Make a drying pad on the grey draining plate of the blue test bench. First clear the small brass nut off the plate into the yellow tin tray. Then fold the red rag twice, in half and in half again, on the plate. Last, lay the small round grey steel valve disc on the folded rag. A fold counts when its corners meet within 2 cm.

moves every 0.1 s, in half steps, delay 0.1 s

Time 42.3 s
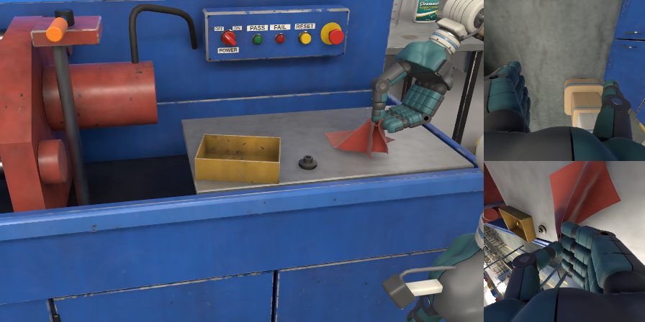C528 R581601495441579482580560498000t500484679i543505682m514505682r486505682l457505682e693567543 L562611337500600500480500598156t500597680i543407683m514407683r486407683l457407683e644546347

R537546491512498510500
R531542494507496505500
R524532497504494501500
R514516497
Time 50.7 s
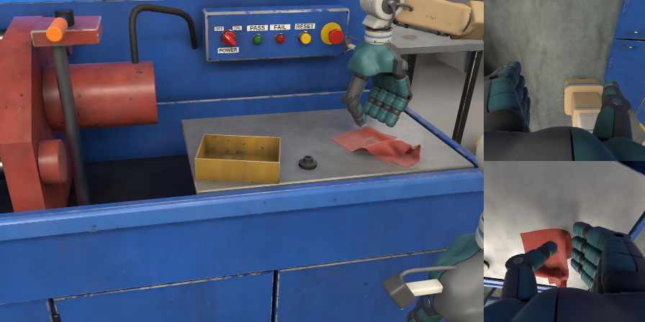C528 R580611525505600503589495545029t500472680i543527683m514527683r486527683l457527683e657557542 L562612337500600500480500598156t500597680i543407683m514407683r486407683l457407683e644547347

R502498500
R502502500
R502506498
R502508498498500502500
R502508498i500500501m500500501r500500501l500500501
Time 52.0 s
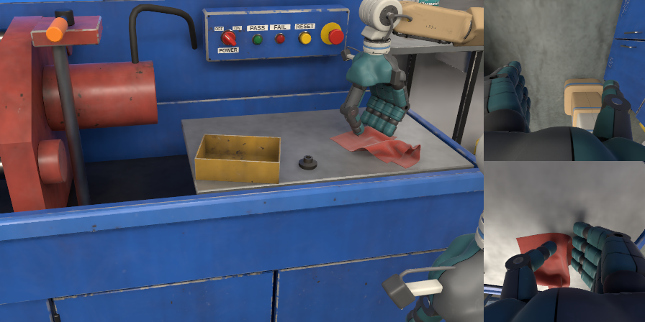C528 R579617525504600502589496545031t500471680i543527684m514527684r486527684l457527684e659560540 L562611337500600500480500598156t500597680i543407683m514407683r486407683l457407683e644547347

R504494499t500499501
hold
hold
hold
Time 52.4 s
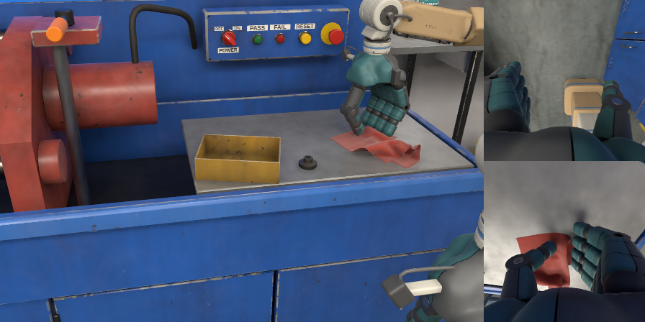C528 R580617525504600502589496545031t500470680i543527684m514527684r486527684l457527684e659560540 L562612337500600500480500598156t500597680i543407683m514407683r486407683l457407683e644547347

hold
Rt500502501i500497500m500497500r500497500l500497500
Rt500505500i500494500m500494500r500494500l500494500
Rt500505500
R502498500t500506500i500494500m500494500r500494500l500494500
Rt500506500i500494500m500494500r500494500l500494500
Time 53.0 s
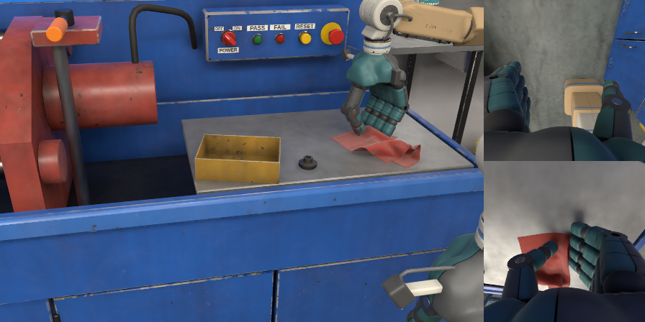C528 R580617525504600502589496545022t500474681i543522684m514522684r486522684l457522684e659560540 L562612337500600500480500598156t500597680i543407683m514407683r486407683l457407683e644547347

Rt500505500i500494500m500494500r500494500l500494500
Rt500505500i500494500m500494500r500494500l500494500
Rt500505500i500494500m500494500r500494500l500494500
R504500499t500505500i500494500m500494500r500494500l500494500
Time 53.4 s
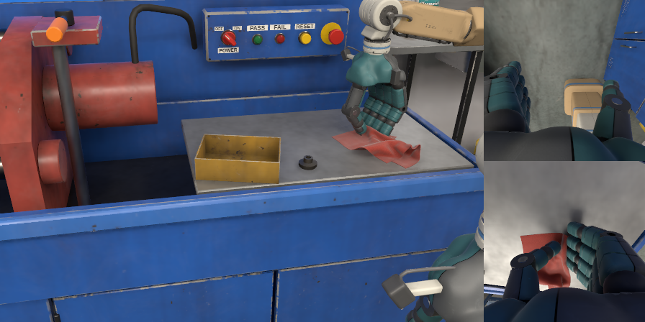C528 R579617525504600502589496545010t500479680i543515684m514515684r486515684l457515684e659560540 L562612337500600500480500598156t500597680i543407683m514407683r486407683l457407683e644547347

Rt500505500i500494500m500494500r500494500l500494500
Rt500505500i500494500m500494500r500494500l500494500
Rt500505500i500494499m500494499r500494499l500494499
R502500500t500504500i500494499m500494499r500494499l500494499
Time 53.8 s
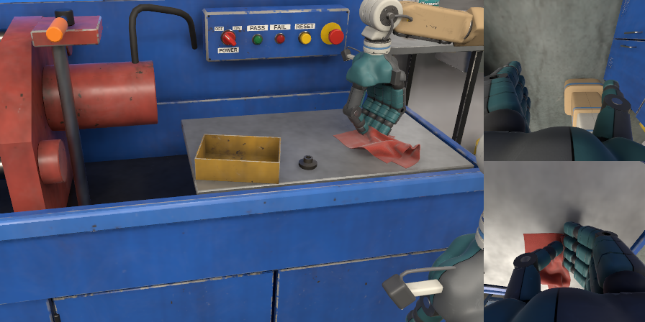C528 R579617525503600502589496545000t500485680i543508684m514508684r486508684l457508684e659560540 L562612337500600500480500598156t500597680i543407683m514407683r486407683l457407683e644547347

Rt500504501
Rt500505498i500497499m500497499r500497499l500497499
Rt500513494i500493497m500493497r500493497l500493497
R502500500t500520490i500490496m500490496r500490496l500490496
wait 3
Rl500491496
hold
Ri500491496
hold
hold
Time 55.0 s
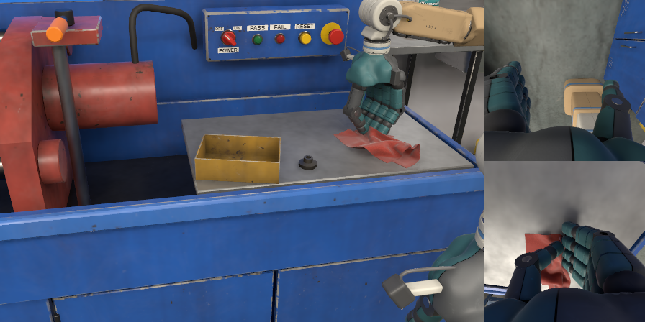C528 R579617525503600502589496545000t500486680i543506684m514506684r486506684l457506684e658560540 L562612337500600500480500598156t500597680i543407683m514407683r486407683l457407683e644547347

hold
R504478497502500508500
R505458495505498513500
R505448493506498521500
R504450491505498527500
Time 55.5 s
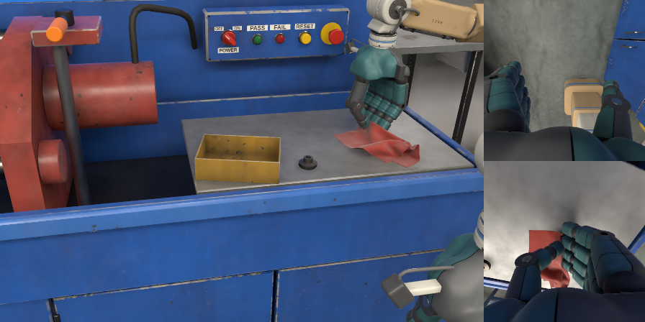C528 R579613525498600503589500546000t500486680i543506684m514506684r486506684l457506684e661559543 L561612337500600500480500598156t500597680i543407683m514407683r486407683l457407683e644547347

R504448489506498531500
R502446489504496532500
R502450487503496528500
R502460489503496524500
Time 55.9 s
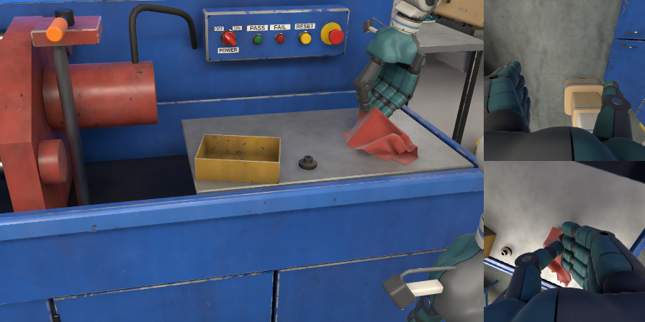C528 R579601523473596508585520548000t500486680i543506684m514506684r486506684l457506684e670554551 L562611337500600500480500598156t500597680i543407683m514407683r486407683l457407683e644547347

R503476493503496514500
R502490498501498504500
hold
hold
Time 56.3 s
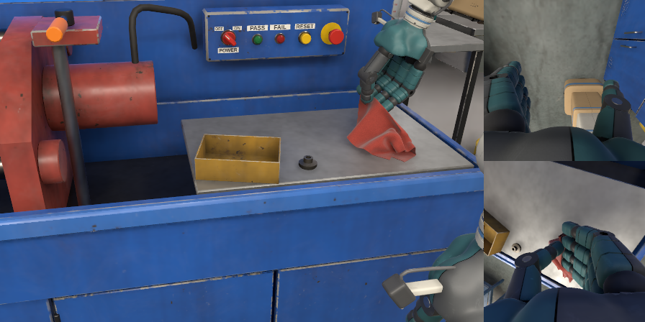C528 R579597522465593508582527550000t500486680i543506684m514506684r486506684l457506684e674552555 L562611337500600500480500598156t500597680i543407683m514407683r486407683l457407683e644546347

hold
hold
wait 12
R505498505498498513500
R506502511497494525500
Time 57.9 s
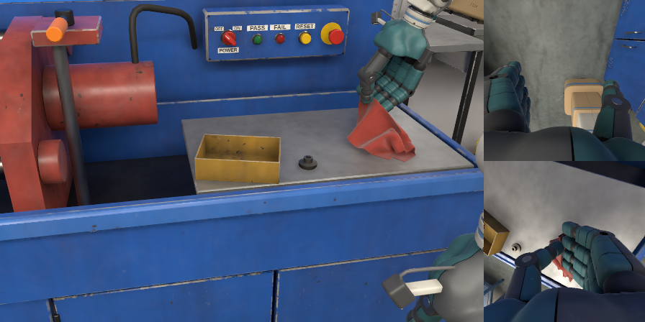C528 R579597522465593508582527550000t500486680i543506684m514506684r486506684l457506684e674552555 L562611337500600500480500598156t500597680i543407683m514407683r486407683l457407683e644547347

R509506515496492531500m500491496r500491496
R509506515497490535500
R509508513497488535500
R509510515494488534500
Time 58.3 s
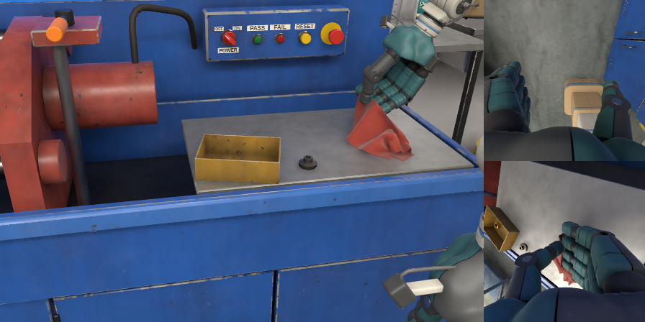C528 R579599525446584503572544554000t500486680i543506684m514506684r486506684l457506684e688545562 L562611337500600500480500598156t500597680i543407683m514407683r486407683l457407683e644547347

R512518518487490527500
R517526525477490519500
R519528525474492513500
R519524523479496508500
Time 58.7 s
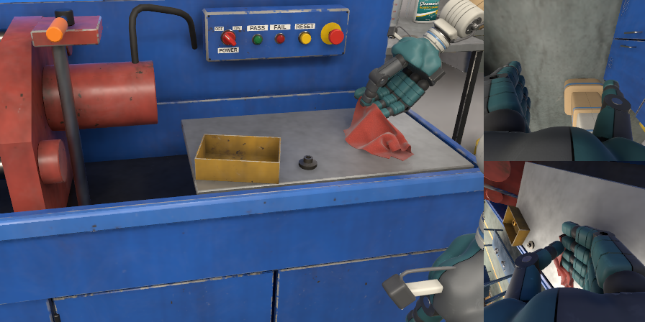C528 R581603528431572491558562553000t500486680i543506684m514506684r486506684l457506684e701537567 L562611337500600500480500598156t500597680i543407683m514407683r486407683l457407683e644546347

R513512514489498504500
hold
hold
hold
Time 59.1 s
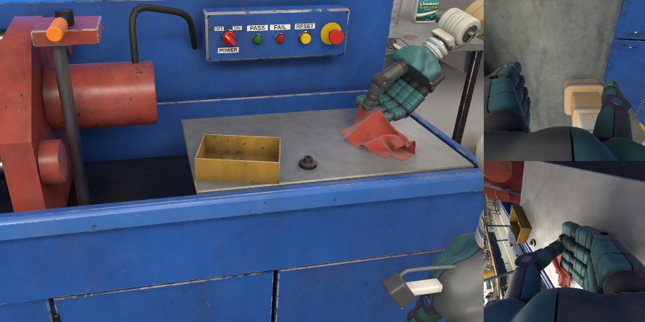C528 R583607532428567482554570547000t500486680i543506684m514506684r486506684l457506684e705534568 L562611337500600500480500598156t500597680i543407683m514407683r486407683l457407683e644546347

hold
hold
R504494499
hold
hold
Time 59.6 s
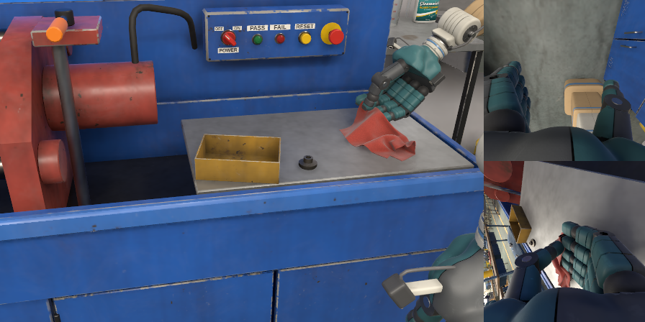C528 R583607532429568482554569548000t500486680i543506684m514506684r486506684l457506684e705534568 L562611337500600500480500598156t500597680i543407683m514407683r486407683l457407683e644546347

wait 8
R511504504493502497500
R518512511488506492500
R523518514488506488500
R523518512485506487500
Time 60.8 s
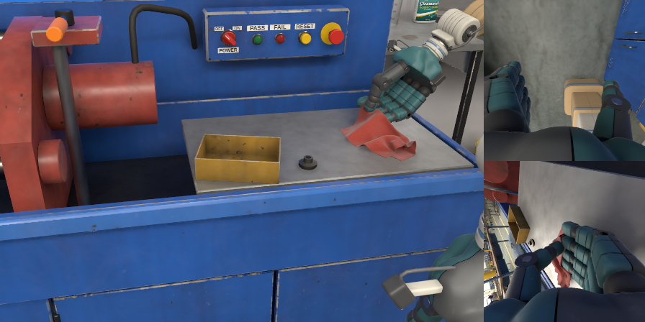C528 R585609533430569481557570543000t500486680i543506684m514506684r486506684l457506684e705533569 L562611337500600500480500598156t500597680i543407683m514407683r486407683l457407683e644546347

R522518510486506489500
R518514509488504490500
R513506506
hold
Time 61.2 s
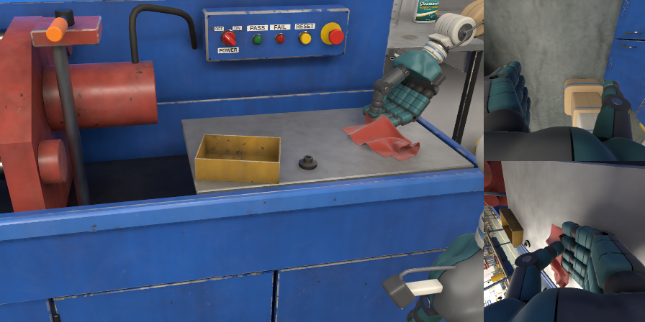C528 R589614536435572476565569534000t500486680i543506684m514506684r486506684l457506684e706531569 L562611337500600500480500598156t500597680i543407683m514407683r486407683l457407683e644546347

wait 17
Rt500518491i500492496m500492496r500492496l500492496
Rt500510495i500499498m500499498r500499498l500499498
Rt500496499i500510499m500509499r500509499l500510499
Rt500489500i500516500m500511499r500511499l500516500
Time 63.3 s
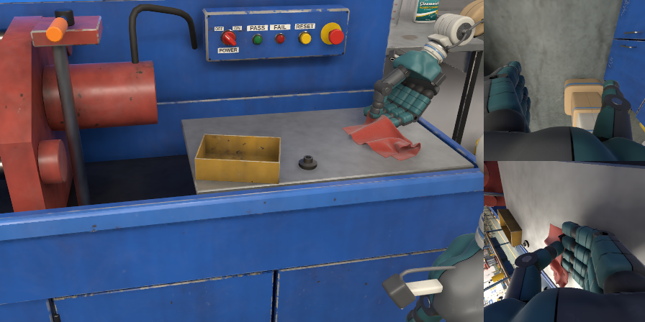C528 R589614536436573476565568533000t500486680i543506684m514506684r486506684l457506684e706531569 L562611337500600500480500598156t500597680i543407683m514407683r486407683l457407683e644546347

Rt500486501i500513500m500514500r500514500l500513500
Rt500489501i500510500m500510500r500510500l500510500
Ri500505500m500505500r500505500l500505500
Rt500498500
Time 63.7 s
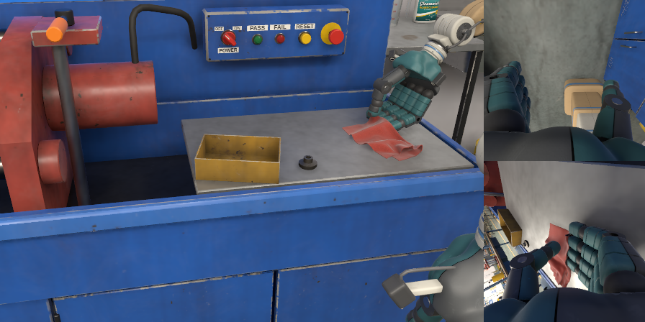C528 R589614536436573476565568533015t500478680i543519683m514519683r486519683l457519683e706531569 L562611337500600500480500598156t500597680i543407683m514407683r486407683l457407683e644546347

hold
hold
R518488507
R531478512502500498500
R526456507507500484500
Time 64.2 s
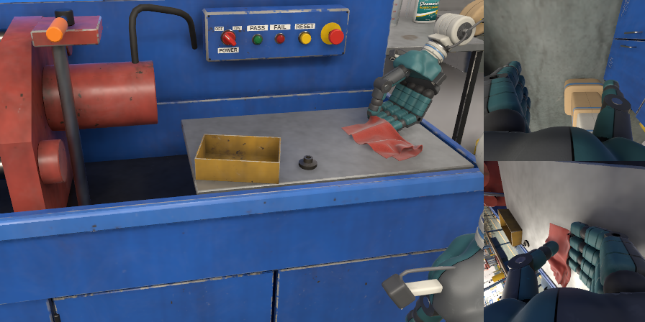C528 R590614536436573475565568533022t500475680i543522683m514522683r486522683l457522683e706529570 L562612337500600500480500598156t500597680i543407683m514407683r486407683l457407683e644546347

R508440500512502469500t500497500i500503500m500503500r500503500l500503500
R489446494519504462500t500491500i500509500m500509500r500509500l500509500
R476464492523506461500t500486500i500514500m500514500r500514500l500514500
R472476493523506463500t500482500i500517500m500517500r500517500l500517500 L504496499
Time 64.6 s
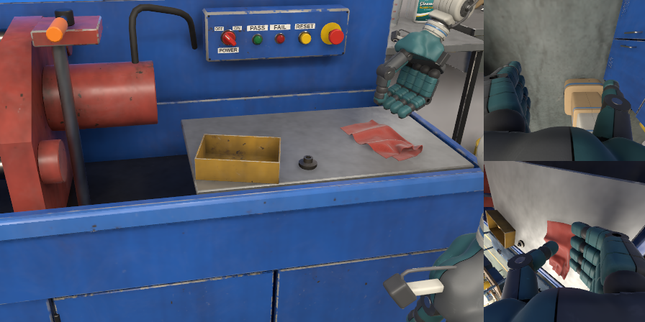C528 R593604538451585483577552537026t500473680i543525683m514525683r486525683l457525683e695510576 L562611337500600500480500598156t500597680i543407683m514407683r486407683l457407683e644546347

R470484492524506465500t500482500i500517500m500517500r500517500l500517500
R467488490524508465500t500486500
R467492486523510463500
R471494485518508468500
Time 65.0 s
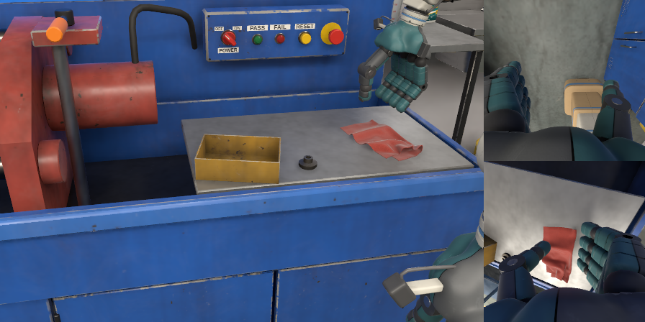C528 R586601537476597501589522539062t500456680i543544683m514544683r486544683l457544683e680534567 L562611337500600500480500598156t500597680i543407683m514407683r486407683l457407683e644547347

R477494484515506475500
R490494490509504486500
L506496501
R504496499502500500500
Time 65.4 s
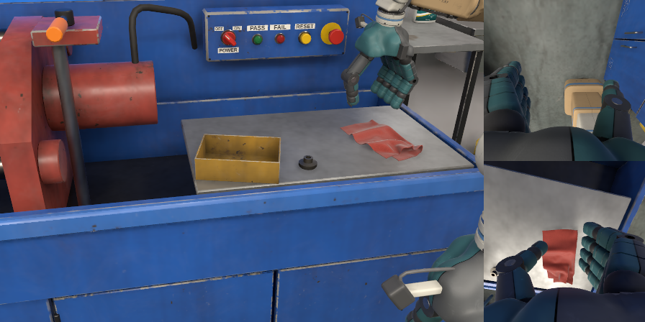C528 R581601535495599512593501536069t500451680i543546683m514546683r486546683l457546683e663550552 L561612337500600500480500598156t500597680i543407683m514407683r486407683l457407683e645547347

hold
hold
R501496496
hold
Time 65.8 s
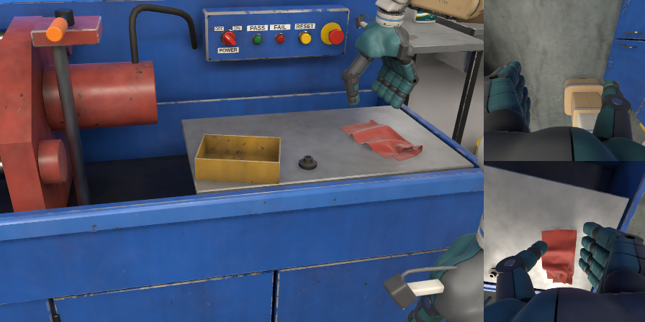C528 R581601535495599513593500536069t500451680i543546683m514546683r486546683l457546683e662550551 L562612337500600500480500598156t500597680i543407683m514407683r486407683l457407683e645547347

R503496495500494500500t500495500i500505500m500505500r500505500l500505500
R502498491498480498500t500489500i500511500m500511500r500511500l500511500
R499498486496464499500t500484500i500515500m500515500r500515500l500515500
R499498482495452497500t500481500i500518500m500518500r500518500l500518500
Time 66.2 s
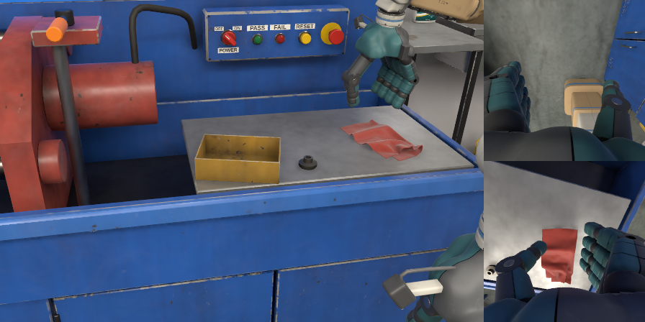C528 R581601534495599513592500540073t500450680i543548683m514548683r486548683l457548683e663551551 L562612337500600500480500598156t500597680i543407683m514407683r486407683l457407683e644547347

R500498480495448497500t500479500i500518500m500518500r500518500l500518500
R499498476495446497500t500482500i500516500m500516500r500516500l500516500
R497498476497444494500
R498498478497444494500
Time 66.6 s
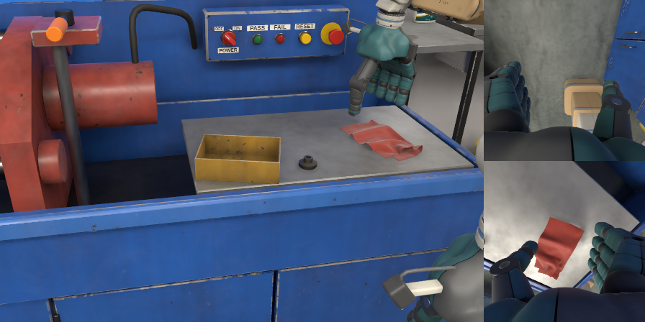C528 R580602529494600506568500574117t500428681i543571684m514571684r486571684l457571684e662551551 L562612337500600500480500598156t500597680i543407683m514407683r486407683l457407683e644547347

R498500478497444494500
R500500480497444494500
R500500480499444494500
R498502480499444494500 L504496499
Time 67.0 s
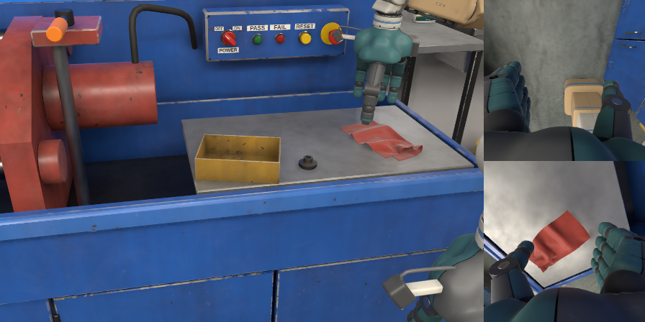C528 R579603525497600502530499595128t500422681i543576684m514576684r486576684l457576684e660553548 L562612337500600500480500598156t500597680i543407683m514407683r486407683l457407683e644547347

R497510474501446496500
R495522464502450498500
R496532458502458498500
R497534464502468500500
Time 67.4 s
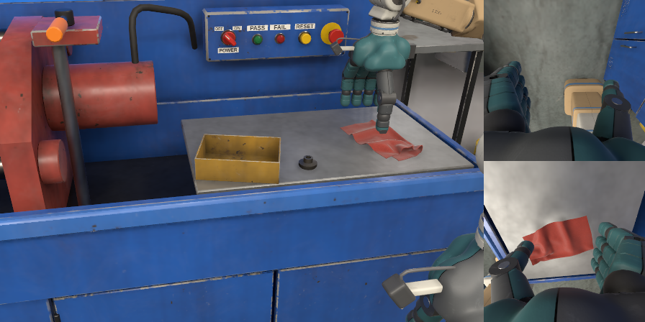C528 R578606519500600501488499599128t500422681i543576684m514576684r486576684l457576684e657558541 L562612337500600500480500598156t500597680i543407683m514407683r486407683l457407683e644547347

R497524476500478502500
R502510489
R504500497
hold
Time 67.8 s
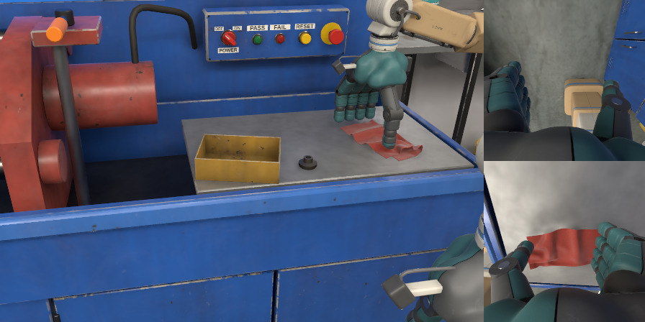C528 R578612513500600502471498596128t500422681i543576684m514576684r486576684l457576684e657563534 L562612337500600500480500598156t500597680i543407683m514407683r486407683l457407683e645547347

hold
R500498498t500503500i500497500m500497500r500497500l500497500
R498502500t500504500i500498500m500498500r500498500l500498500
R498504500t500500499
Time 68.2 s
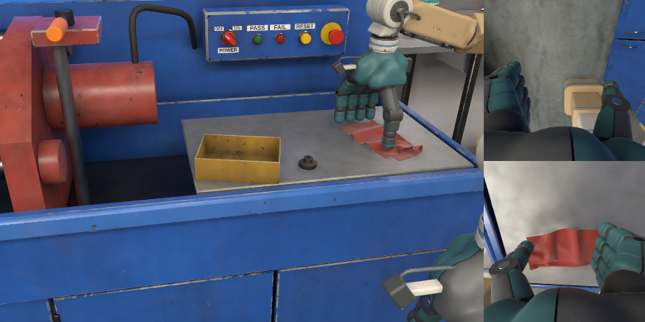C528 R577613513499600502471498596126t500422681i543575684m514575684r486575684l457575684e657563534 L562612337500600500480500598156t500597680i543407683m514407683r486407683l457407683e644547347

R498506500t500503500i500498500m500498500r500498500l500498500
R498506500500500500500t500510502i500495501m500495501r500495501l500495501
R500506500t500503500i500498500m500498500r500498500l500498500
R500506500t500499500
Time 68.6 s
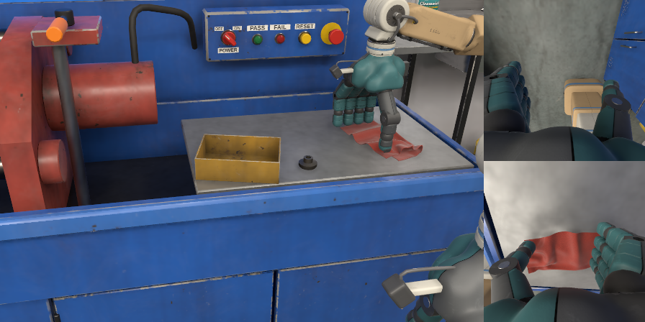C528 R576615514500600501471499596119t500427681i543572684m514572684r486572684l457572684e656564533 L562611337500600500480500598156t500597680i543407683m514407683r486407683l457407683e644547347

R502508500
R502508500t500497499
R502506500
R502506500
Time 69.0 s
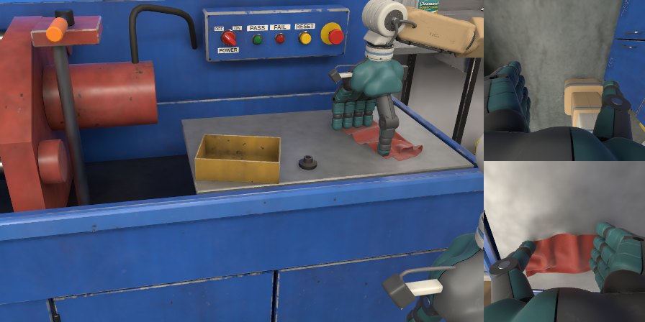C528 R576617514500600501471499596120t500426681i543572684m514572684r486572684l457572684e656565532 L562612337500600500480500598156t500597680i543407683m514407683r486407683l457407683e644547347

R504496499
R504494499
hold
hold
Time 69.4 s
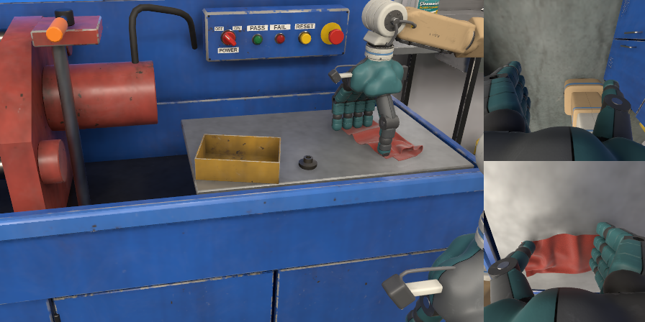C528 R576618514500600501471499596121t500425680i543572684m514572684r486572684l457572684e656565532 L562612337500600500480500598156t500597680i543407683m514407683r486407683l457407683e644547347

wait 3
R502500498
R502502500
R502504500t500499500
hold
